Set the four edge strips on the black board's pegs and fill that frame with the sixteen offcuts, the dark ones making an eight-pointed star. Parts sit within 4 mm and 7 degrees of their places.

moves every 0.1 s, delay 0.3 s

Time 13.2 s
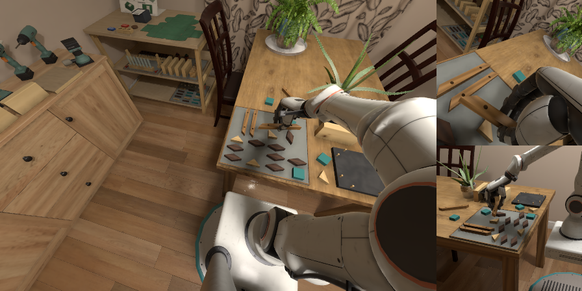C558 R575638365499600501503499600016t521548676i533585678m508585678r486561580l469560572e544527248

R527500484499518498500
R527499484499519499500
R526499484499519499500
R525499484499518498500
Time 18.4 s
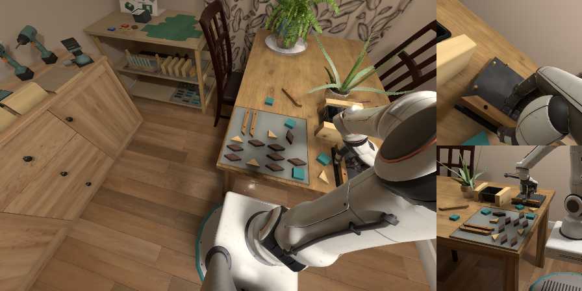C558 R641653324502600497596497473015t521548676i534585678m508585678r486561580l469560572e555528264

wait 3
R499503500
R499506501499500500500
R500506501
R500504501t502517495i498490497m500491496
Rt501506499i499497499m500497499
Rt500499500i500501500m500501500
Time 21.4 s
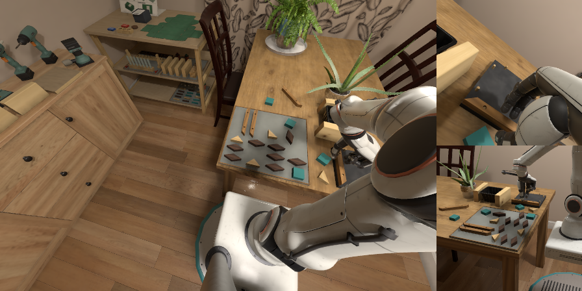C558 R635646328502600498596497473032t521540677i533593678m509593678r486557594l470555584e551527261

R449502527
R450501527
R450501529500499503500
R450502529
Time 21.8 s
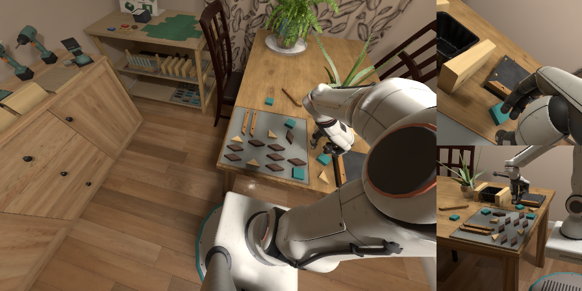C558 R613644339503600500596497473030t521541677i533592678m509592678r486557594l470555584e549527261

R451502528
R451501527
R451501527
R452502526
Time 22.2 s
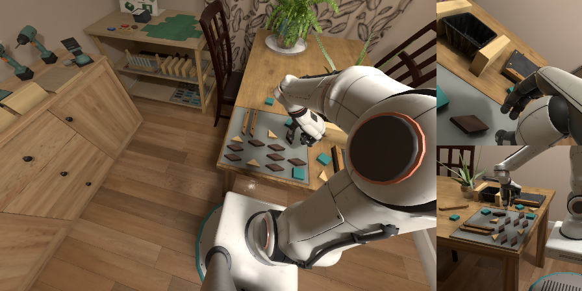C558 R595645350502600500596498473030t521541677i533592678m509592678r486557594l470555584e548528268

R451501526
R451501525
R452501524
R454503523
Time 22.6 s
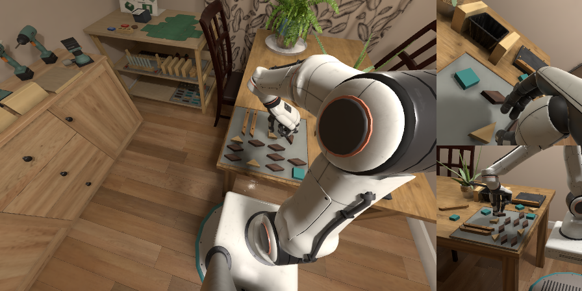C558 R571645363502600500596498473030t521541677i533592678m509592678r486557594l470555584e544531278

R465506518
R477509512
R490507505
hold
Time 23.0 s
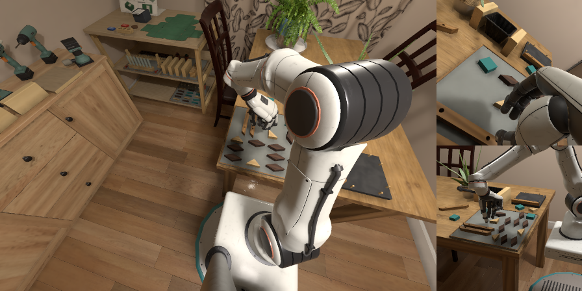C558 R550646374501600499596499473030t521541677i533592678m509592678r486557594l470555584e538535289

R501499499
hold
hold
hold
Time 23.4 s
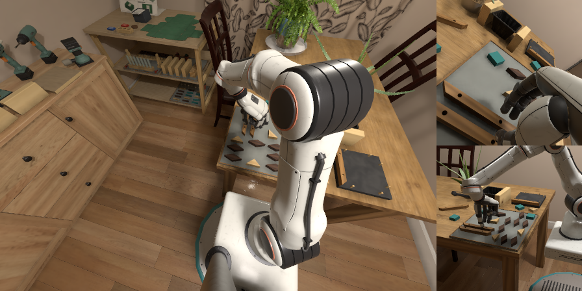C558 R544648377501600499596499474030t521541677i533592678m509592678r486557594l470555584e535537293

hold
R501499498
hold
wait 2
R507503502
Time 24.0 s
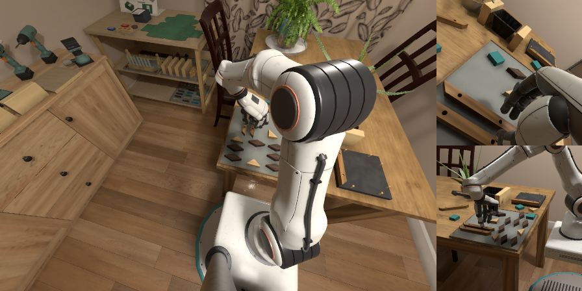C558 R544648377500600500596500474030t521541677i533592678m509592678r486557594l470555584e535537292

R513508505
R513512505
R510514503
R506513501
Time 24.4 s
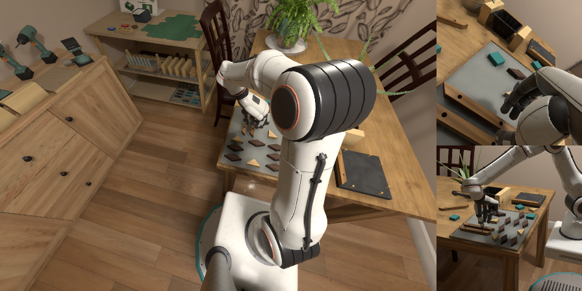C558 R546649378500600500596500474030t521541677i533592678m509592678r486557594l470555584e535537293

R503511500
R501509499
R500507498
R500503499
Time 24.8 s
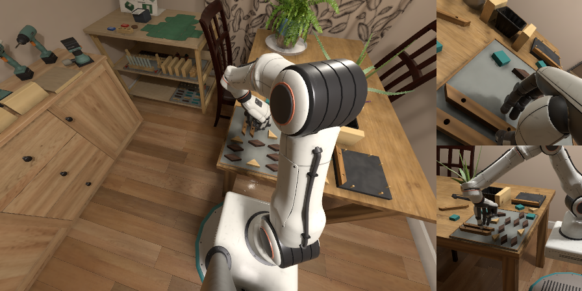C558 R549655380500600500596500474030t521541677i533592678m509592678r486557594l470555584e536539296

R500500499t500499500
hold
Rt500503500i500497500m500497500
Rt500505500i500495500m500495500
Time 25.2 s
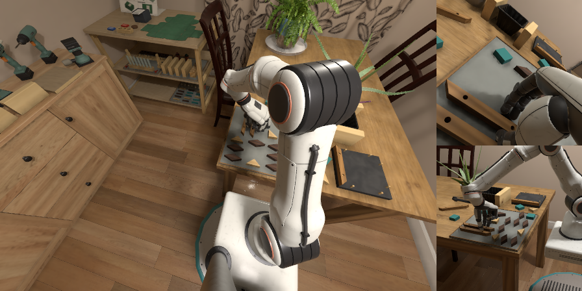C558 R549658380500600500596500474030t521541677i533592678m509592678r486557594l470555584e536540298

Rt500505500i500495500m500495500
Rt500505500i500495500m500495500
Rt500504500i500495500m500495500
Rt500499500i500495500m500499500
Rt500506498i500498499m500497498r500501499
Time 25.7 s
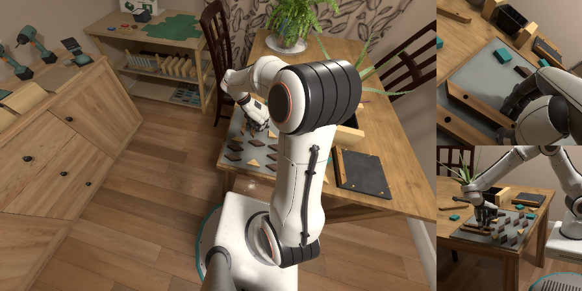C558 R549658380500600500596500474021t522545677i533587678m509587678r486557594l470555584e536540298

Rt501516495i499495497m500494496r500501496l501501497
Rt502525492i498491496m500490495r500500496l501501496
Rt502525491i498489496m499489495r500500496
Rt502524492r500500496l501501496
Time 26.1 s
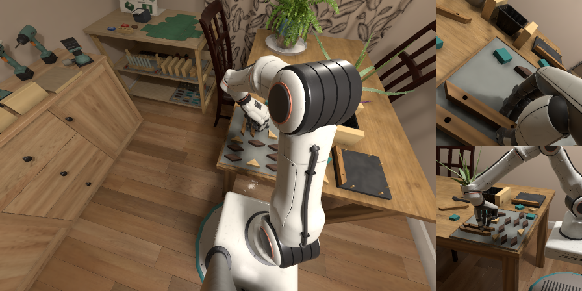C558 R549658380500600500596500474019t521545677i534584678m509585678r486557594l470555584e536540298

R500494499r500500496
R500487499r500501496l500501497
R501477499r499501496l500501497
R502473499
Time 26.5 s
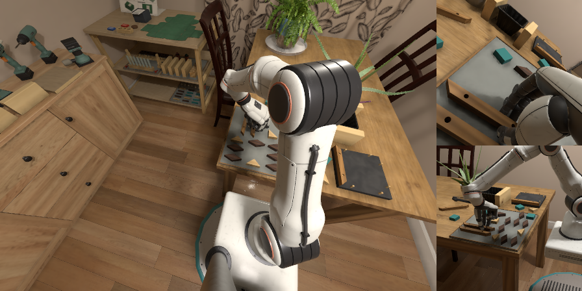C558 R549658379500600500596500474016t522548676i533585678m508585677r486557588l470557579e536540298

R502481499r499501496l500501497
hold
R500500499r500502497l500501497
hold
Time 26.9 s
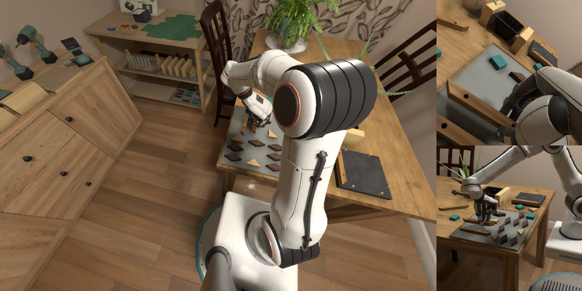C558 R549649380500600500596500474016t522548676i533585678m508585677r486558583l470558575e537538294

hold
Rm500489496r499502499
R503494496500498500500
R507485492500495500500
R516478483500491500500
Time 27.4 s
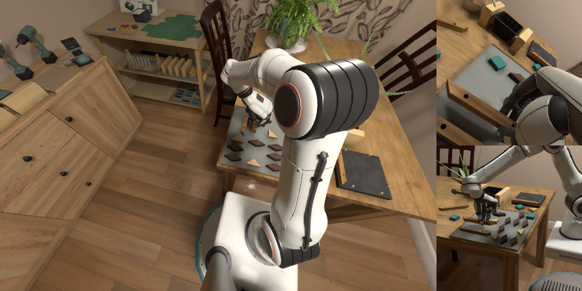C558 R549648379500600500596500474016t522548676i533585678m508585677r486560580l469560572e537537293

R527479472500487500500
R535484465500485500500
R539489464500485500500
R542494463500484499500
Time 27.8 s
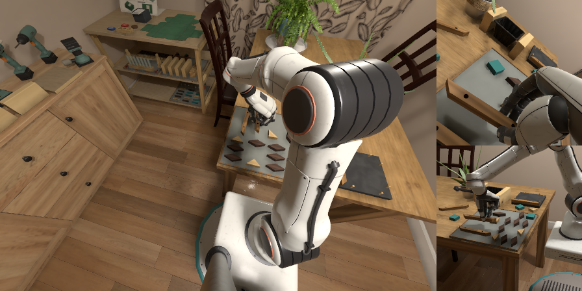C558 R553643376500600499598500481016t522548676i533585678m509585678r485561579l469560572e539534286

R543498464500484499500
R544500466500484499500
R547500468500484499500
R549500470501484499500
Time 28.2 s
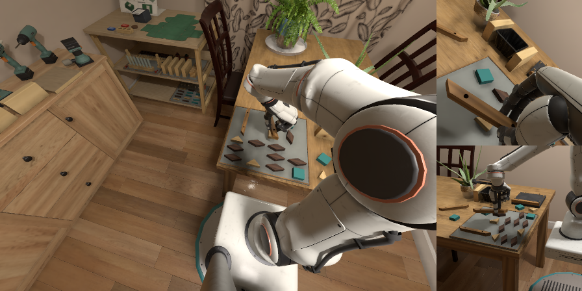C558 R569639361499600500600501505016t522548676i533585678m509585678r485561579l469560572e545527263

R549500473501485498500
R550499476500485498500
R550498480500485498500
R546497484500487498500
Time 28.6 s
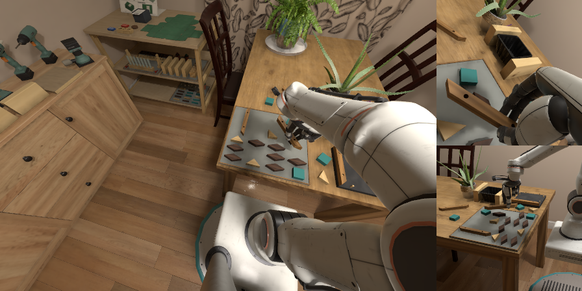C558 R586639349499600499596502527016t522548676i533585678m509585678r485561579l469560572e544527242

R540498488501489498500
R535498491501490499500
R531499491500492499500
R529499493500493498500
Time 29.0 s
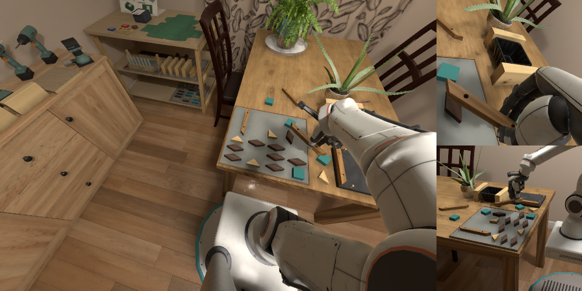C558 R609639339499600499586501551016t522548676i533585678m509585678r485561579l469560572e538528238

R527499494501493498500
R526499495501493499500
R525499496500493499500
R524500497500493499500
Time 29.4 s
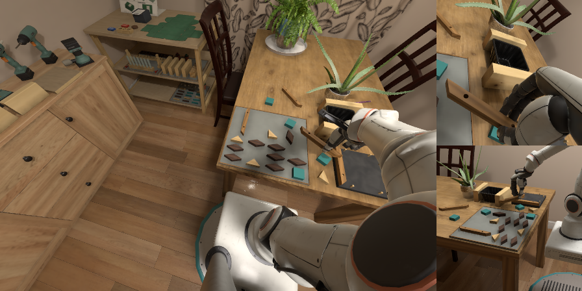C558 R621639336499600499579501561016t522548676i533585678m509585678r485561579l469560572e538528244

R525500498501493499500
R527500498501493499500
R530500499501492500500
R535500500501490500500
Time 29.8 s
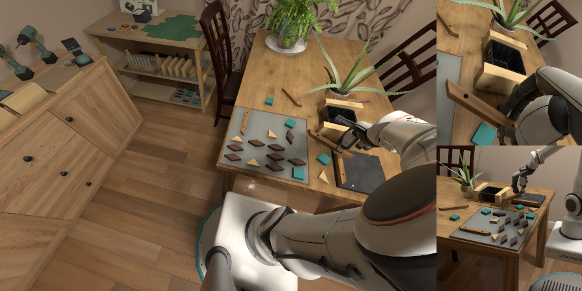C558 R633639334500600499571501571016t522548676i533585678m509585678r485561579l469560572e542527250

R539500501501488500500
R545500503501486499500
R551502504501485499500
R552507505501484500500
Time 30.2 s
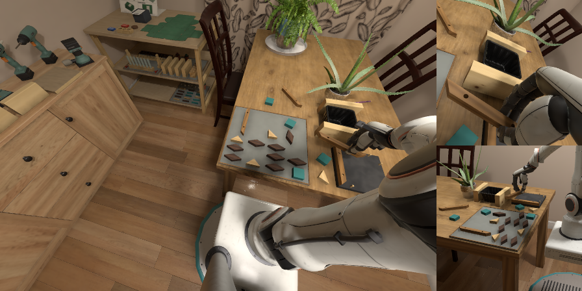C558 R647639334500600500561500579016t522548676i533585678m509585678r485561579l469560572e553527257

R550513506501485500500
R539518506501487499500
R523521504501491499500
R509516502501495499500
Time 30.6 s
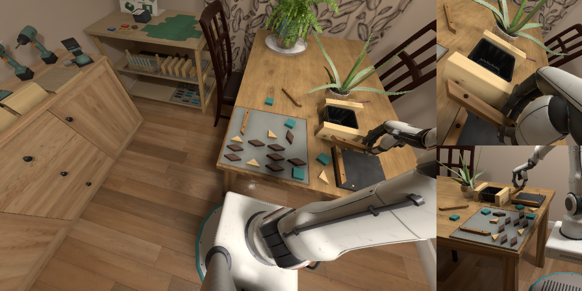C558 R667641336499600501541500591016t522548676i533585678m509585678r485561579l469560572e574532265

R502507501
hold
hold
hold
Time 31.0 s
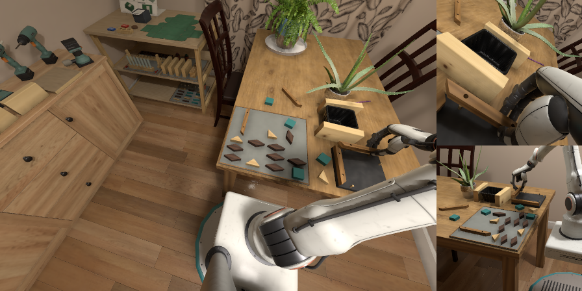C558 R679648337499600501528500596016t522548676i533585678m509585678r485561579l469560572e589540269

hold
hold
R498498500
hold
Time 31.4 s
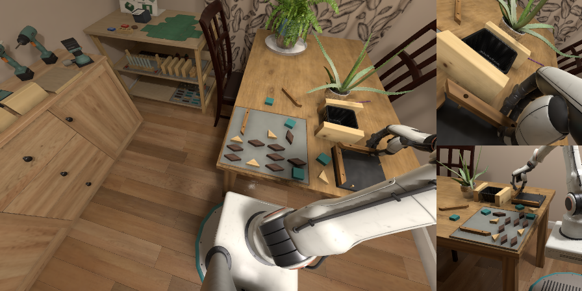C558 R679649338500600501527499596016t522548676i533585678m509585678r485561579l469560572e589540269

R498498500
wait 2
R500502499
R501505498
R500505498501500499500
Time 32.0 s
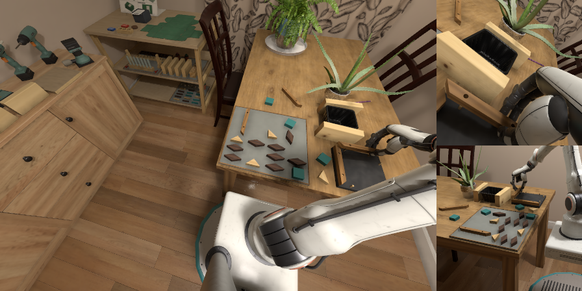C558 R679649338500600501527499596016t522548676i533585678m509585678r485561579l469560572e589540269

R499503498
R499501499
R500501499
R499501499
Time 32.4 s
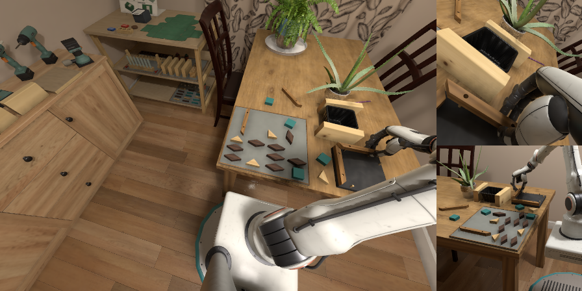C558 R679651337500600502527498596016t522548676i533585678m509585678r485561579l469560572e589540269

R498500498
R498499498
R499499498
R500499498
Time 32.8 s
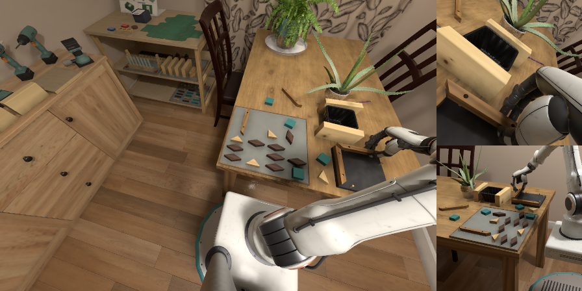C558 R679652337500600502527498596016t522548676i533585678m509585678r485561579l469560572e590540269

hold
R501499500
Rt503523492
R499500501
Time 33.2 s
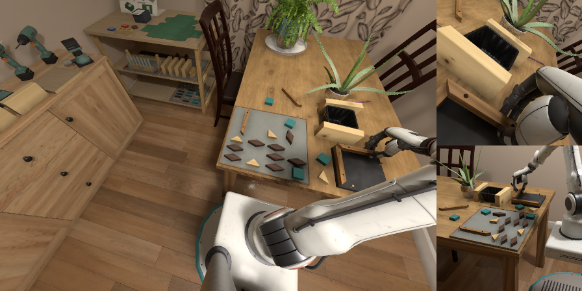C558 R679652336500600502527498596016t522548676i533585678m509585678r485561579l469560572e590540269

hold
R498500500
R498500499
R499501499
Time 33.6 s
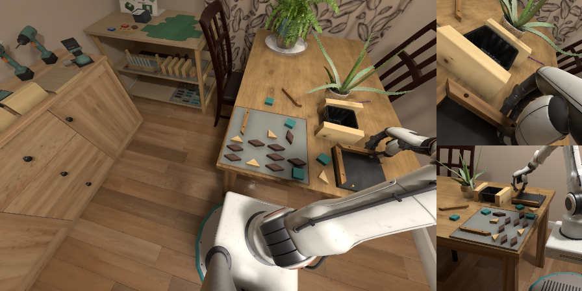C558 R680652337500600502527498596016t522548676i533585678m509585678r485561579l469560572e590540269

R500501499
R500501499
R499500499
hold
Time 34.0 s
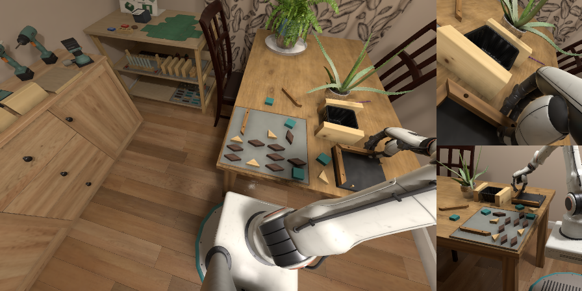C558 R679652337500600502527498596016t522548676i533585678m509585678r485561579l469560572e590540269

hold
R499503499
R499508499
R499508499
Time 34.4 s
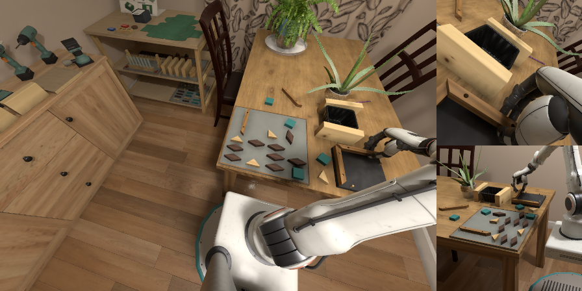C558 R679653337500600502527498596016t522548676i533585678m509585678r485561579l469560572e590541269

R500504499t502517495i499491497m499491496
Rt501506499i500497499m500497499
R499500499t500499500i500501500m500501500
Rt500499500m500501500
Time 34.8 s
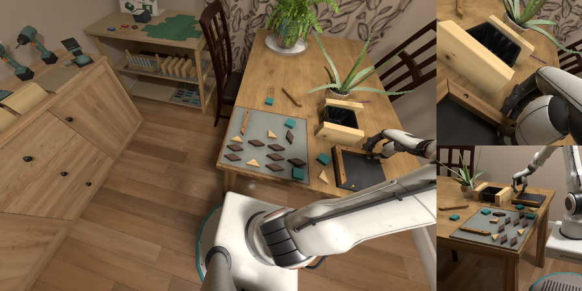C558 R679655337500600502527498596016t522548676i533585678m509585678r485561579l469560572e591541270

Rt500498500i499501500m500501500
Rt500498500i500502500m500502500
Rt500494500i500506500m500506500r500499502l500499502
Ri500506500m500506500
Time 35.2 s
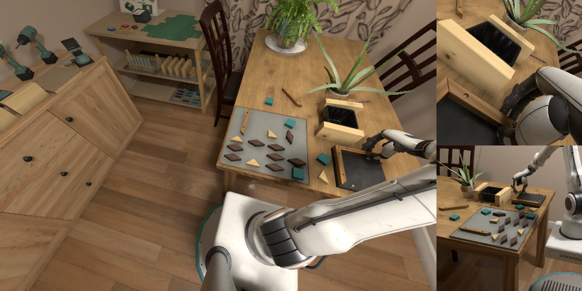C558 R680656337500600502527498596019t522546676i534587678m509587678r485561579l469560572e591541270

Rt499494500i500504500r500497508l501497507
Rm500501500r500498505l502496506
Rt499497500r501496506l501498507
Rt500500501r501498505l501500505
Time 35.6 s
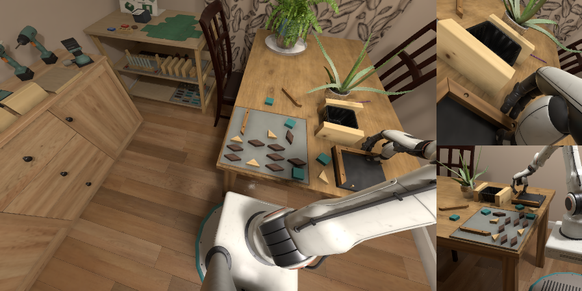C558 R679656336500600502527498596031t522541676i534593678m509593678r485560581l468558574e591541270

Rt500501500
Rr500500503l501500503
Rt500501500r499501502
R499497500r499501502l500500501
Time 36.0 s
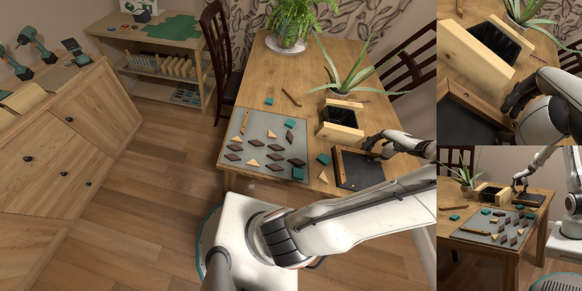C558 R679656336500600502527498596034t521538677i534594678m509594678r486556590l470556583e591541270

R499487500
R500475501
R507464503499502500500
R513459507499505500500t500501500m500499500
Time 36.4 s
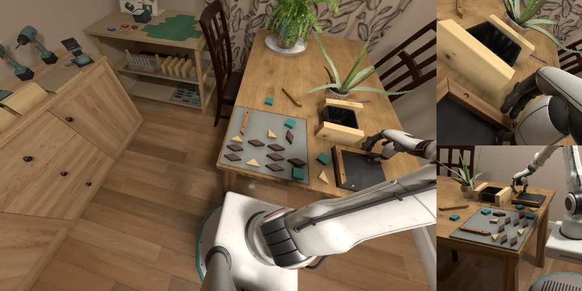C558 R679655336500600502527498596033t521539677i534594678m509594678r486557593l470556585e591541270

R506457519500509500500i500499500r500500501
R491461531500512500500
R479468539500513500500
R472475541500512499500
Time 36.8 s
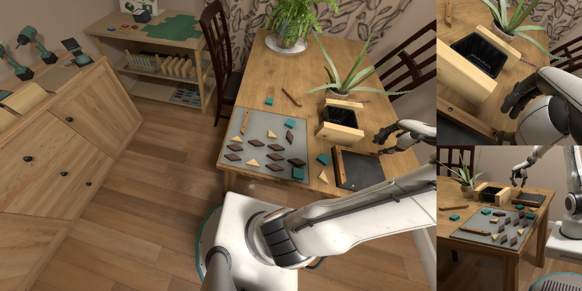C558 R683640339501600502533498595032t521540677i534594678m509593678r486557593l470556585e588539269

R469479540500509499500
R467478539500508499500
R465479537500507500500
R462480537500506500500
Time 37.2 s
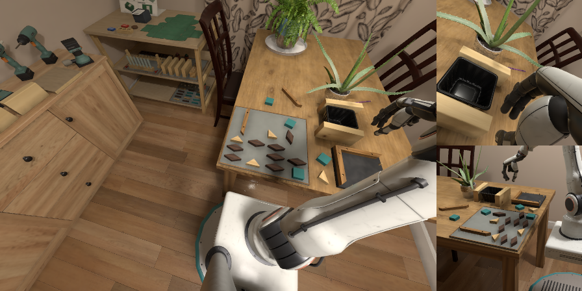C558 R674627356501600501549499587031t521540677i534593678m509593678r486557594l470556585e579535271

R462481537500505500500
R462480539501505500500
R463479539501504500500
R464479538500504500500
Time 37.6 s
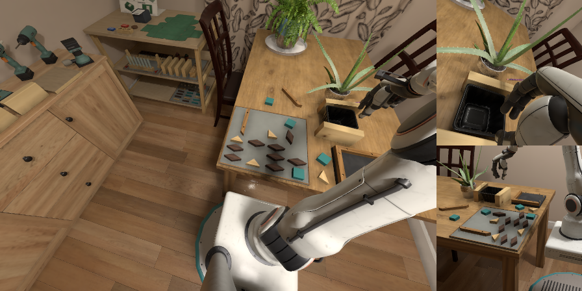C558 R659619372501600501558499581031t521540677i534593678m509593678r486557594l470556585e570533273

R464481538500504501500
R464483539500505501500
R464485540500505500500
R464489539500506500500
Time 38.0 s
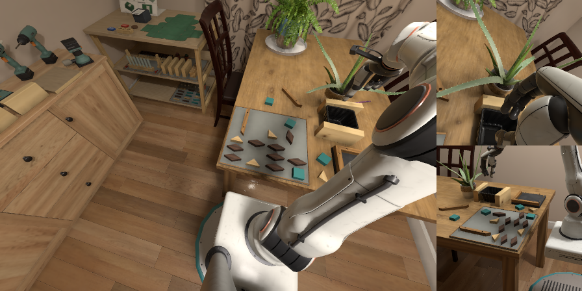C558 R643610389501600501564499577031t521540677i534593678m509593678r486557594l470556585e565532277

R464493542501508500500
R467501543500510500500
R472513542500511500500
R476524541500513500500
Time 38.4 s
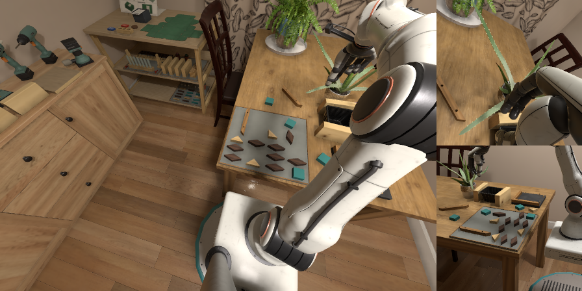C558 R628604407501600500571499571031t521540677i534593678m509593678r486557594l470556585e563535285

R484535536500513500500
R490543532501513500500
R495549526501511500500
R498550521501510500500
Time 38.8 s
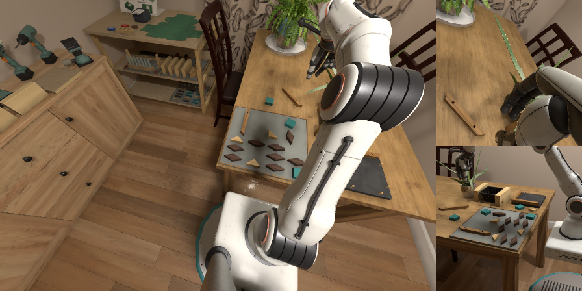C558 R617611425501600499583500556031t521540677i534593678m509593678r486557594l470556585e562543301

R501549517501509500500
R502549515500507500500
R504540511500505500500
R504528506501504500500
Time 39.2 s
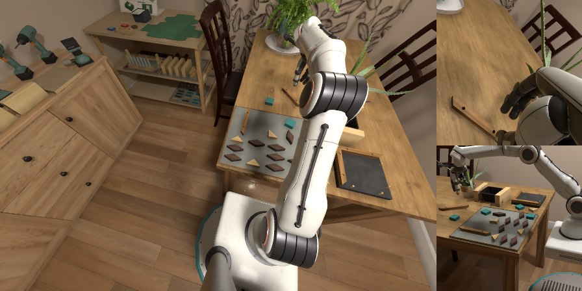C558 R615633437500600500591500541031t521540677i534593678m509593678r486557594l470556585e562556316

R503513501
R501503499
hold
hold
